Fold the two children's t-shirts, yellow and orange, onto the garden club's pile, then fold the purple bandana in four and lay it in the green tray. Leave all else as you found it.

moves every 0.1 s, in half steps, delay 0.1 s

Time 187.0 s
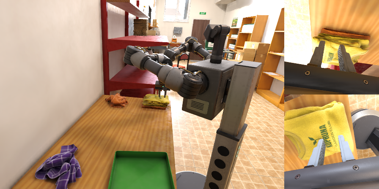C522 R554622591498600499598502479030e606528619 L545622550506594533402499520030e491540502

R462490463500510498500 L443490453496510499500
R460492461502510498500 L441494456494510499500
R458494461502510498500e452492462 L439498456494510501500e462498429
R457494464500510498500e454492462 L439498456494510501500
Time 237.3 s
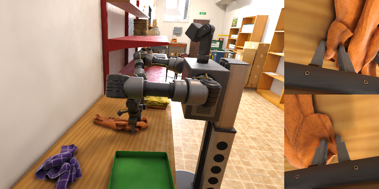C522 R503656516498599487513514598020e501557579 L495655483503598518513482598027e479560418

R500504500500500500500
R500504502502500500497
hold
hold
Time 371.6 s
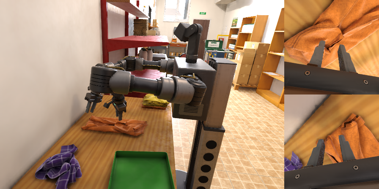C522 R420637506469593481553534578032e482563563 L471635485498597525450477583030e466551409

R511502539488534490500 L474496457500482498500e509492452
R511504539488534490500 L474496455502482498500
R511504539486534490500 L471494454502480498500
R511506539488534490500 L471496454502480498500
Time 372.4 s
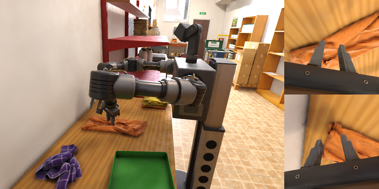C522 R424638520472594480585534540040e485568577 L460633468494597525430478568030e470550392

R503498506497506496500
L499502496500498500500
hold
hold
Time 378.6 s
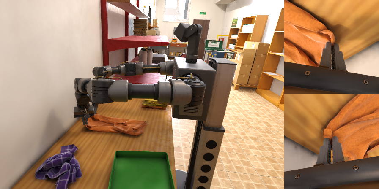C522 R424644517486596477584499445006e483574566 L420644483492595529404500474004e464565418

R542436496501490494500e502434528 L535434493499510494500
R548442495499490492500e506434529 L544440494499508494500
R552444495499490492500e510434527 L551444493497508492500
R558446494499490492500e512434525 L559448492497510492500e507462475
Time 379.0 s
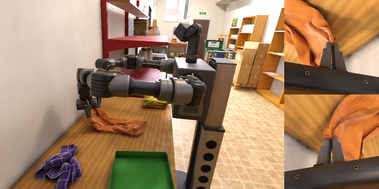C522 R432632517491597477587496451006e483562572 L427631482497596528402503479004e464556414

R564452493499490492500e514438524 L563454491499510492500e509454475
R566456493499490490500e516438526 L565456489499510490500
R570462492499490490500e517440522 L567464489499510490500
R570466492499490490500e515456520 L569466490499510490500e510474472
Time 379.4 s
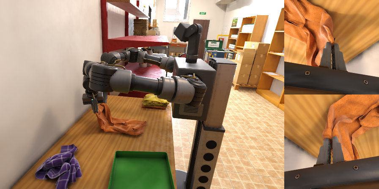C522 R444622515497597476590492457006e486549577 L439622480504596527401508486004e466548409

R570472492499490490500e515464520 L571472490499508492500e513466474
R572480492499490490500e515470520 L575480489499508490500e511472474
R576488491499490490500e513478520 L579490489501510490500e508488473
R575500489497490492500 L580502491501510490500e505504475
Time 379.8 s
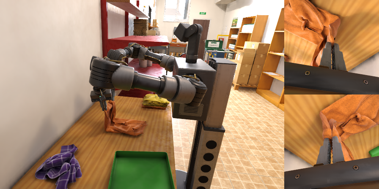C522 R458617514505597475592486463006e489541581 L453617478511596526401513491004e468543404

R573514488497490492500 L576514491501508490500
R573524490497490490500 L574526492499508490500
R572530492499492490500 L571532490501508492500
R570532492497492492500 L567536491501508492500
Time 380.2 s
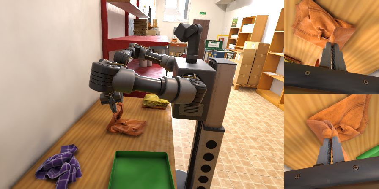C522 R473620512511596474593481469006e490542585 L468620476518595525402519496004e469545400

R569536490497492492500 L567540491501510492500
R567540489497490492500 L565544491501510492500
R561544491497490492500e494534503 L563544491501508492500
R559548492497490494500e494536501 L561548491501508494500
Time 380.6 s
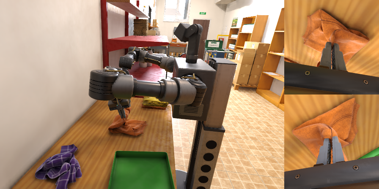C522 R486628510517595473594476475006e489549587 L481628475524594525403524502004e468551397

R555550492497490494500e494538499 L559550490501508494500
R555552492497490496500 L555554490501510496500
R552556495497488496500 L551556493501512496500e497542506
R546552494496488499500 L544554496502512498500e495538509
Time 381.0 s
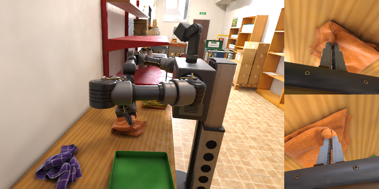C522 R497637509522594473594473481006e488556587 L492638473528593524404527508004e467560397

R538548495496488501500 L536548495504512499500
R528536496496490501500 L526536496
R518524498498492500500 L516524498502506502500
R510512497 L508512499500504500500
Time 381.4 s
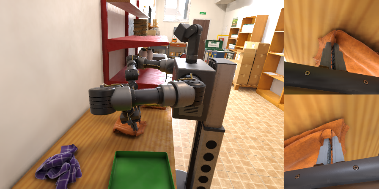C522 R504646508524593473595472489006e487565586 L499647472530592524405527515004e467567397

hold
hold
hold
R500500500500500500524 L500500500500500500526
hold
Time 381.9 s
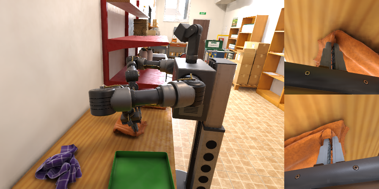C522 R504647507524593473596472490006e487566585 L499648472531592523405527516004e467568398

hold
hold
hold
hold
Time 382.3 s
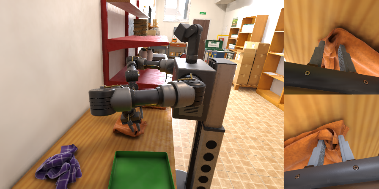C522 R504647507524593473596472490030e487566585 L499648472531592523405528516030e467568398

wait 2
R504500499 L506500499
R514502498 L514500498
R526502496500498498500 L526502498500500498500
R535504493499498496500 L534502497499502496500
R535504493 L536504499
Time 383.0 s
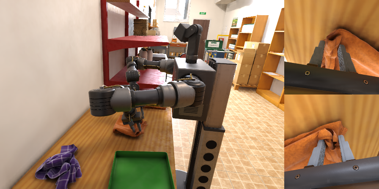C522 R507647507525593473595472490030e487567585 L502648472531592523405528516030e467569398

R531504494499500496500 L530502500499500496500
R520490497 L520490499
R506468501500500500500 L506468497500500500500
R485448508501500504506 L484448498501500504506
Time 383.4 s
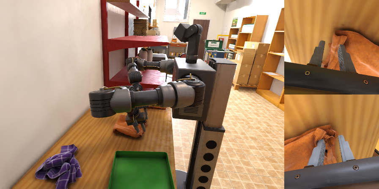C522 R513648506527592473595469491030e487568584 L508648472534591523406530517030e467570399

R464436515501502508500e509434519 L461434497501500508500
R443442522501502510500e513434522 L439440498501498510500
R425458525503500508500e511450521 L422458503501498508500
R413476524503500506507e510464513 L412478504501500506507
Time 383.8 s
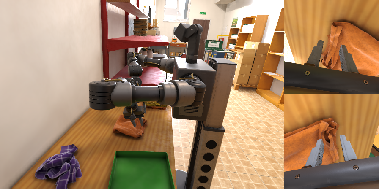C522 R506637509523594473596474490036e488557587 L501637471529593524405526516036e467560397

R404486522503500506500e505476509 L406488505501500506500
R404492520503500506507e502482498 L404494507501498506507
R403498516503500508500 L407500511501498508500
R411506511505502507500 L413506516501500508500
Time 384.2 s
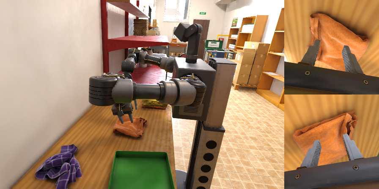C522 R489633513519595474597478490050e489552589 L483634472526594524404522516050e468556395

R422514503 L424514519501500506500e492498527
R439518498503500506500 L438518519501498504500e492502527
R459518498503500504500 L458516514501498504500e495502523
R475512497 L475510510
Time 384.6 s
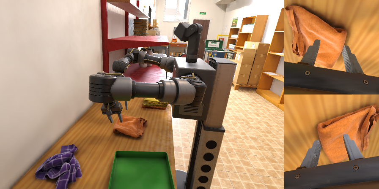C522 R473635514516596476598481489050e488551584 L468636476522594525403519516050e467555400

hold
R498500500500500502500 L498500502500500502500
L500500500
hold
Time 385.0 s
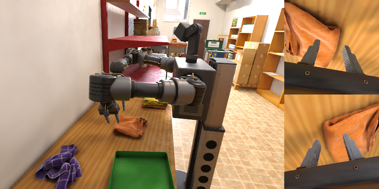C522 R470636514515596477598482489050e487552582 L465637477521594525403517515050e466556402

R500500500500500500503 L500500500500500500503
R500508498 L502508502
R502518498500500500496 L506518503
R504534497 L509534505
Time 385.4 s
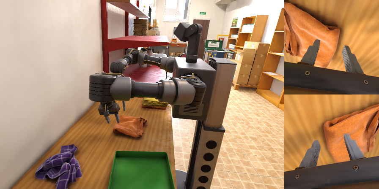C522 R470637514515596477598482489053e487553582 L465638477521595525403517515050e466556402

R506544497 L509546507500500500503
R508548497 L509550507500500500503
R504542497 L507542507500500500495
R502532500 L505530503
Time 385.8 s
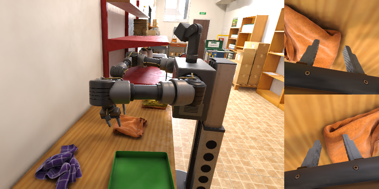C522 R471645513515596477598482489048e486558581 L466646478521595525403517515053e466562403

R500522500 L502524500
R502520500 L500520500
R502520500 L500520500
R500520500 L502520500
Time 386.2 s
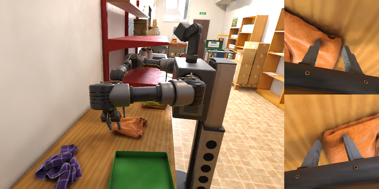C522 R471650513515596477598482489048e486562581 L467651478521595525403517515048e465566404

R500520500 L502520500
R500518498 L500516500
R500514498 L500514500
hold
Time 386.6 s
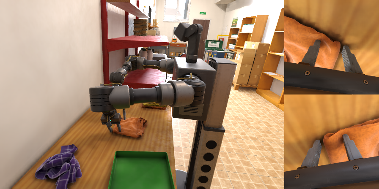C522 R471654513515596477598482489048e485565581 L467654478521595525403517515048e465568404

R498504500
hold
hold
R500504502500500500493 L500510498500500498494
R500506502500500500487 L502510498500500498487
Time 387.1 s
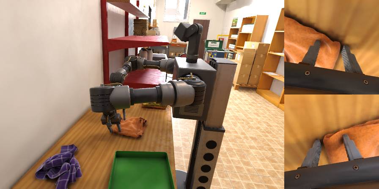C522 R471655513514596477598483489048e485565580 L467654478520595525403517515048e465568404

R502506502
L506508499500500498497
R504504499500500498497
hold
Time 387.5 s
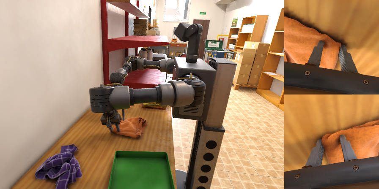C522 R471655513514596477598483489033e486566581 L467655478520594526403517515034e466568404

hold
hold
R502504500500500500492 L504508499498500500490
L504508499498500500490
R500502500 L502508500
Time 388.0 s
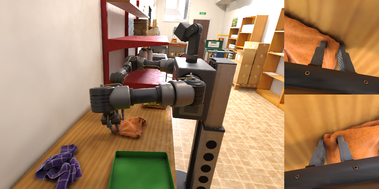C522 R472655513515596477598482489026e486566581 L467655478521594525403517515026e466569404

L500508500500500500500
R500502500500500500493 L502508500500500500493
R502502500
hold
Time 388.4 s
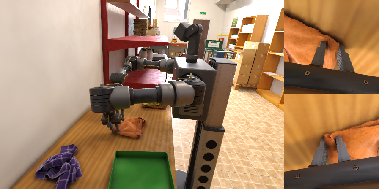C522 R472655513515596477598483489020e486566581 L468655478521595525403517515025e466569404

L500508500500500500490
R500504500
R500504500502500500491
R502504500 L502508500
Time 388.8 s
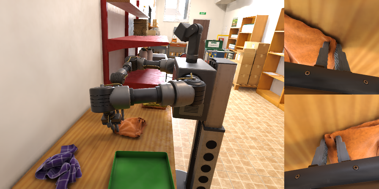C522 R472655513514596477598483489020e486566581 L468655478521594525403518516014e466569404

Re499496496
L502508500500500500490
hold
L500508500500500500504
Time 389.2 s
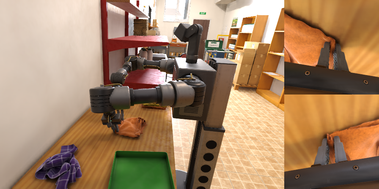C522 R472655513514596477598483489013e485565580 L468654478521594525403517516009e466569404

R500504500500500500495 L500510500498500500497
hold
R500504502500500500495 L504508499500500500493e498500502
Le498500500
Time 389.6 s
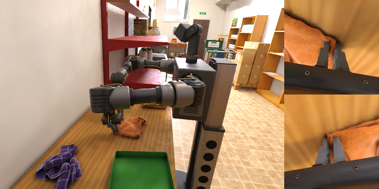C522 R472655513514596477598483489009e486565581 L468655478521595525403518516010e465569404

hold
hold
R500504500500500500495 L502508500498500500495
R500504500500500500495
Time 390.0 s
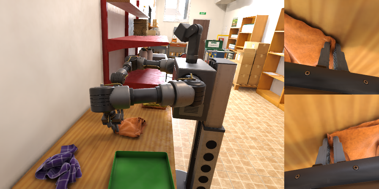C522 R472655513514596477598483489009e486565581 L468655478521594525403518515010e466568404

R500504502500500500495
R500506502
hold
hold
hold
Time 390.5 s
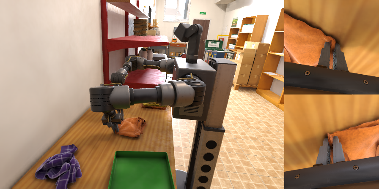C522 R472655513514596477598483489008e486565581 L468655478521595525403517515009e465568404

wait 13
R502494500 L502496500500500502500
R504480499502500502500 L504482499501500504500
R504456499505500505500 L502460502503500506500
R504438501505500507500 L502438502503498508500
R504422501505502507500 L500422500503498508500
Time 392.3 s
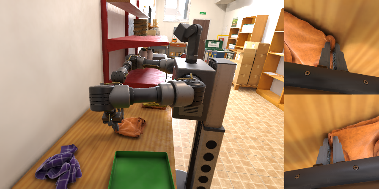C522 R473651513513597478598484489007e486562581 L469651478519595526402515515007e466566403

R505418503505502507500e506434501 L500416500503500508500e508440485
R501416504507500507500e508430497 L500414502503500506500
R499416506507500505500e511428492 L503412504503498506500
R499414506507500505500 L501412506503498506500
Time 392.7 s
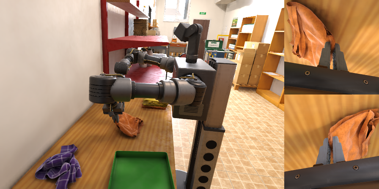C522 R473635513507598482599490487007e487550582 L469635478514595528402510515007e467555400

R499412510509500505500 L499412508505500505500
R498410512509500505500e525412490 L498412512505500505500
R496410515509500505500e529410490 L496414515505500505500
R492414515507500505500e531418492 L494418517
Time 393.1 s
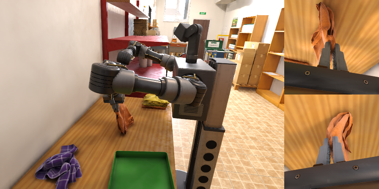C522 R473618515504599487599494487007e491535581 L468618480509595531401505514007e469544398

R484416518506500503500e535420491 L489418520505500503500
R471422524506500503500e536422485 L475424524505498503500
R461426526506500503500e531434479 L461428526505498503500
R453432525506500503500e527446474 L451434527505500503500
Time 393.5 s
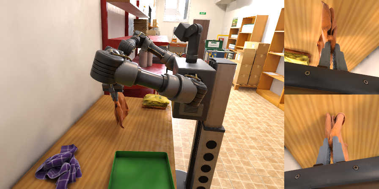C522 R470601519501600491599497487007e497519579 L466602484507594533401502514007e472534400

R447438526506500501500e526448466 L447438528504500501500
R447448526506500501500e521456465 L447448524504500501500
R453458523 L452456521
R464470517 L464470515502500502500
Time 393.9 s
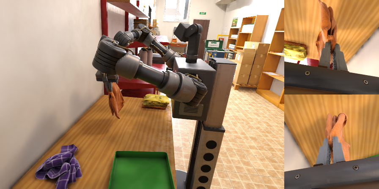C522 R460589524501600495599499487007e502509573 L456589489506593536401501513007e473528405

R475478512502500502500 L476480514
R487490508 L487490508
hold
R500500500
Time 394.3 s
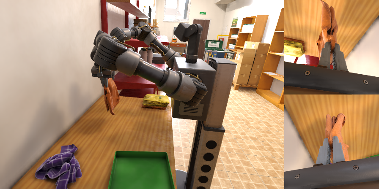C522 R455584526500600496599499487007e503506570 L451585492505593537401500513007e473525409

hold
hold
hold
hold
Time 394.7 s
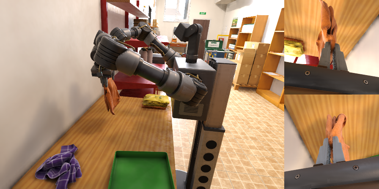C522 R455584526500600496599500487007e503506570 L450585492505593537401500513007e473525409

hold
hold
hold
hold
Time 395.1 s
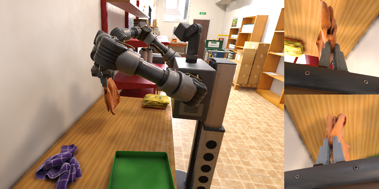C522 R455584526500600496599500487007e503506570 L451585492505593537401500513007e473525409

B495500500
B483500500
B467500500
B455500500
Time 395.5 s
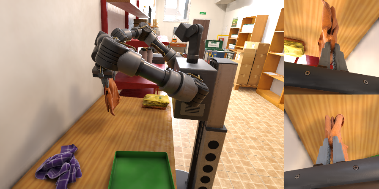C522 R458585526501600496599499487007e506506569 L454586491506593537401501513007e476525409

B448500499
B449500499
B456500499
B471500500
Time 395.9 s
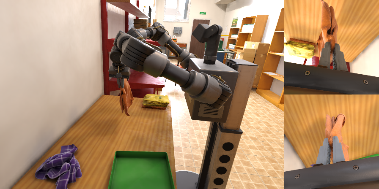C522 R482583523499600496599500487007e527506567 L478584488505593537401499513007e497525406

B486500499
B498500493
B501500481
B501500467
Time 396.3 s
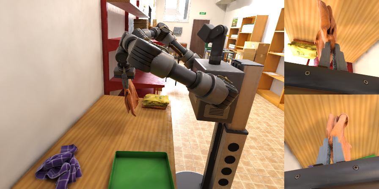C522 R486584524500600497599500485007e535506566 L481585489506593537401500515007e504525406

R507498505 L505498505 B500500454
B500500443
B500500434
R499500504500502500500 L500500502 B500500429
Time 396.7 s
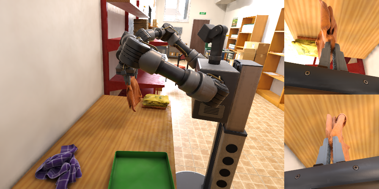C522 R494584543499600496596500471007e546506576 L484585509511593536404500529007e495525421

B500500425
B500500423
R504498499 B500500425
B500500430
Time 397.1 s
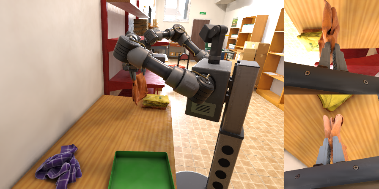C522 R511584568499600497587500450007e569506589 L494585538519593532413500550007e485525449

B500500438
B500500448
B500500459
R497500496 B500500471
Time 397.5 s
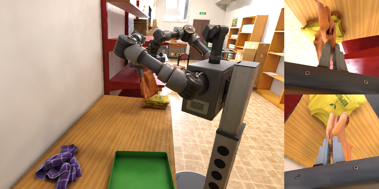C522 R528584585498600497577500436007e590506596 L506585558524593528423500564007e481525474

L497500496 B500500484
R497500496
hold
hold
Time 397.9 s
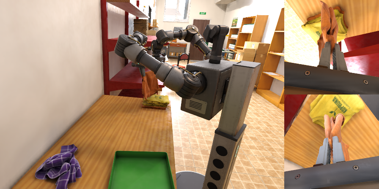C522 R532584589498600497574500432007e596507597 L509585562525593528426500567007e481525482

hold
R502498502500500500500
hold
hold
